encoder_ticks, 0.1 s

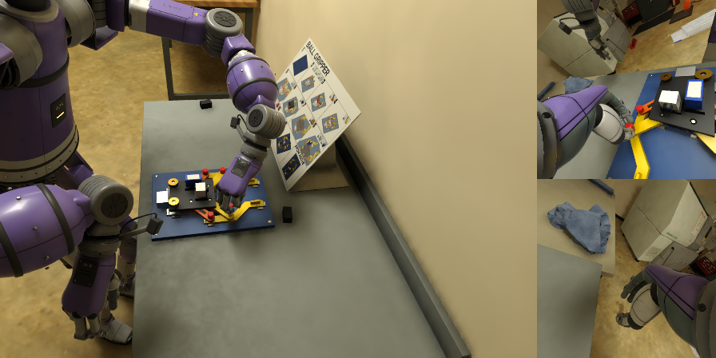R joints 72 72 -74 130 48 -113 144, 341 -361 930, 0 0 -100, 2 -100 0, 28, tips 15 25 124, 24 68 125, 6 69 125, -10 40 66. L joints 100 23 -101 78 119 -54 -68, 469 -20 905, 0 0 -100, 31 95 -1, 7, tips 15 -36 124, 23 -58 125, 6 -57 125, -10 -43 56. Torso joints 475. Base. Camera 624 -582 1575, -9 71 -70, 97 22 10
2871,2869,1210,3527,2589,763,3684,28,15,25,124,24,68,125,6,69,125,-10,40,66,3184,2312,900,2936,3405,1434,1276,7,15,-36,124,23,-58,125,6,-57,125,-10,-43,56,475,0,0,2048

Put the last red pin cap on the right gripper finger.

2870,2869,1210,3526,2588,764,3684,28,14,25,124,24,67,125,6,69,125,-10,40,65,3173,2289,903,2907,3402,1424,1252,0,17,-50,119,22,-51,122,6,-50,122,-10,-43,56,476,0,0,2048
